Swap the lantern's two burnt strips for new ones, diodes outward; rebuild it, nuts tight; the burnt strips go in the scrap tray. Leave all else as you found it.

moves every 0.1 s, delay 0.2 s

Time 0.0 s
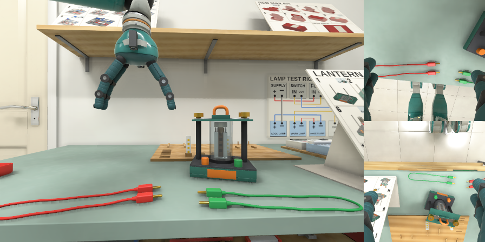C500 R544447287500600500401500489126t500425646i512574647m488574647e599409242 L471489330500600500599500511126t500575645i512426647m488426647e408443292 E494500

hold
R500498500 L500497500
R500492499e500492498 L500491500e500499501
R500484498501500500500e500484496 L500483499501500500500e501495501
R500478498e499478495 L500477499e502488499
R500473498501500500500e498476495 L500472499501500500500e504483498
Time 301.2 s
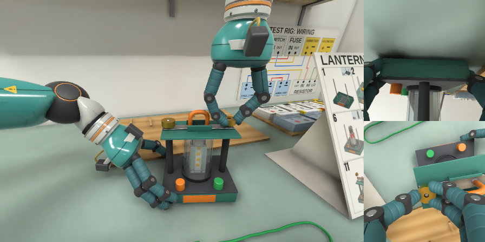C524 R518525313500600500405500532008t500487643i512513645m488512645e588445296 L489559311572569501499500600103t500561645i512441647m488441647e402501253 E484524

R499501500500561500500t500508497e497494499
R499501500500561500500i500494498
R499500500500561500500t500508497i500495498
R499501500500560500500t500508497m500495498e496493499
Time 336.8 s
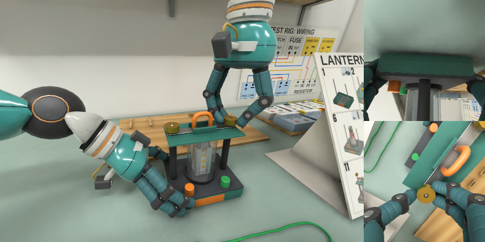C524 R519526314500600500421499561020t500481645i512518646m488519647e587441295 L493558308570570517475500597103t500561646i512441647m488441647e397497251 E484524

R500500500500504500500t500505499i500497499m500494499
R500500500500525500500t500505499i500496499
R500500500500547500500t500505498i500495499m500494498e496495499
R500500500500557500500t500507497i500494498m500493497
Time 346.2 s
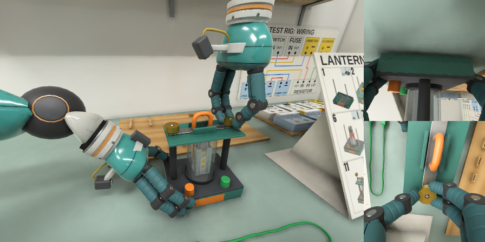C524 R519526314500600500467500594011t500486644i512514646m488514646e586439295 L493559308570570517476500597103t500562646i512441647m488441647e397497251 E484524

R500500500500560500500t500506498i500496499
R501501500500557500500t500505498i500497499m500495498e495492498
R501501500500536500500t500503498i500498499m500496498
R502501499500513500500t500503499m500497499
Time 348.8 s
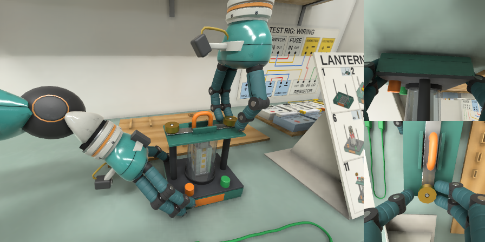C524 R519526314500600500454500589025t500478645i512521647m488520647e586439295 L493558308570570517476500597103t500562646i512441647m488441647e397497251 E484524

R500501499500487500500t500503499i500497499m500496498
R500501500t500509497i500493498m500490497
R500501500500504500500t500516493i500487495m500484495e497496500
R500500499499525499500t500502500i500498500m500496500e496494499
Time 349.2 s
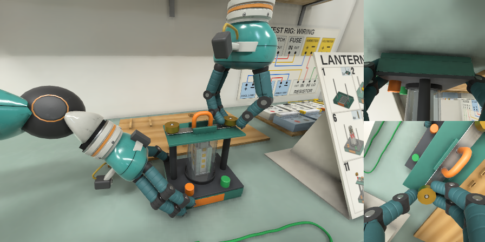C524 R519526314499600500420499561018t500482645i512517647m488519647e587442295 L493558308570570517475500597103t500561646i512441647m488442647e397497251 E484524

R499500499499548500500t500505498i500496499m500495498
R499500500500559500500t500512495i500491497m500490496e497492498
R500501500500560500500t500518492i500486495m500485494
R499500500500560500500t500516493m500487495
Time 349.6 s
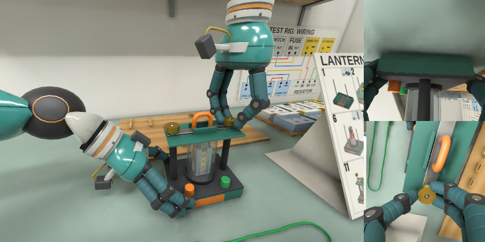C524 R519526314500600500457500590015t500484645i512515646m488517647e586440295 L493559308570570517476500597103t500562646i512441647m488442647e397497251 E484524

R499500501500561500500t500514494i500489496m500488496e495492498
R500501501500561500500t500515494i500488495m500487496
R501503501500557500500
R502503501500535500500t500497501i500499500m500501500
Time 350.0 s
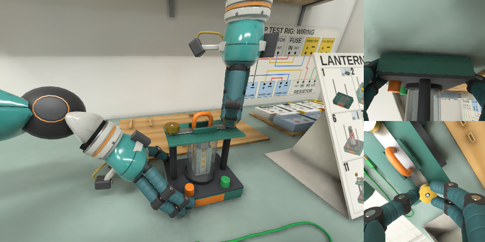C524 R518526314499600500544500590015t500484644i512516647m488517646e584437294 L493559308570570517476500597103t500562646i512441647m488441646e397497252 E484524

R503506501500514499500t500500501i500493498m500494498
Rt500507498i500487495m500488495
Rt500514495i500483493m500483494
R501508498
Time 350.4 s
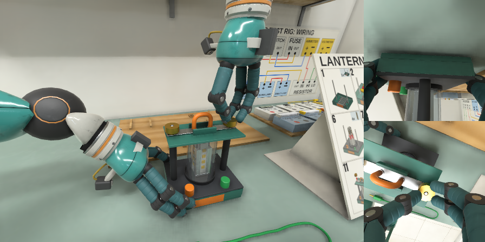C524 R518525314499600501577501563011t500488642i512516647m488517647e584435294 L493559308570570517476500597103t500562646i512441647m488441646e398497251 E484524

R501506498t500508497i500488495m500489496
R501505498499498499500t500496501i500499498m500499498e497498501
R501505498499492499500t500488503i500507500m500506500
R501504498500482499500t500487504
R502504498500464499500i500507501m500506501
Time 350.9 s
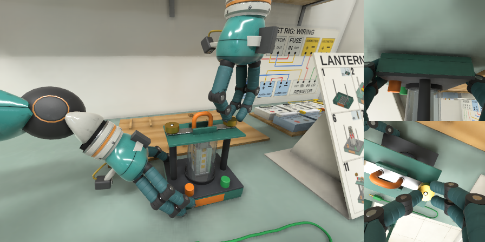C524 R518524314499600500576500565010t500489641i512516646m488516646e584434294 L493558308570570517476500597103t500562646i512441647m488441646e397497251 E484524

R502505497500449500500
R502507497499442499500e504510503
R504508497500444499500t500498503i500496500m500496500e502507502
R503506499500462500500
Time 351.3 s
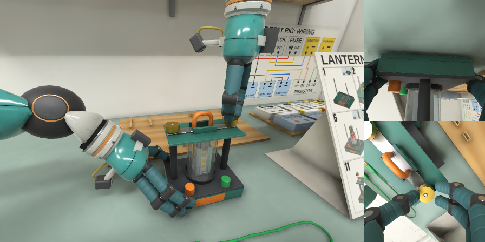C524 R518524314499600501530500596021t500484642i512523646m488522646e585436294 L493558308570570517476500597103t500562646i512441647m488441646e397497252 E484524

R500500501500482500500i500495500
R499500500t500503500i500495500m500495500
Ri500494500m500495500
Ri500497499m500498499
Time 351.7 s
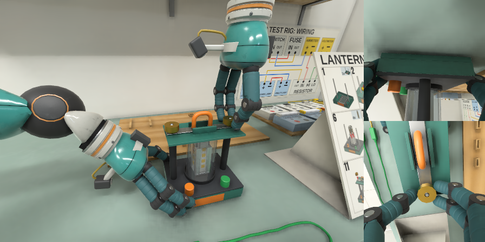C524 R519526314500600500484500599021t500482645i512521647m488519647e586438295 L493558308569570517476500597103t500562646i512441647m488441646e397497252 E484524

Rt500508497i500494498m500494498
Rt500503499i500497499m500497499
Rt500508497i500493498m500493498
R500501500500502500500t500513495i500489497m500488496
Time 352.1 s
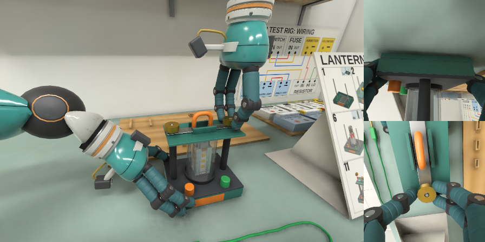C524 R519526314500600500484500599019t500482646i512518647m488519647e585438295 L493558308570570517476500597103t500562646i512441647m488441646e397497252 E484524

R500501499500510500500t500520491i500484494m500483494
R500501499500520500500t500522490i500483494m500481493
R500501499499526500500
R501501499499528500500
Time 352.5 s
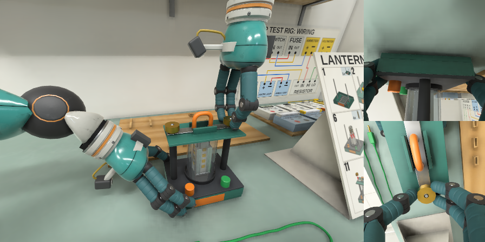C524 R519526314499600501494499600018t500483646i512517646m488519647e585438295 L493558308570570517476500597103t500562646i512441647m488441646e397497252 E484524

R501501499499529500500e497495499
R501502500500529499500
R502503500500527499500
R502503500500524500500
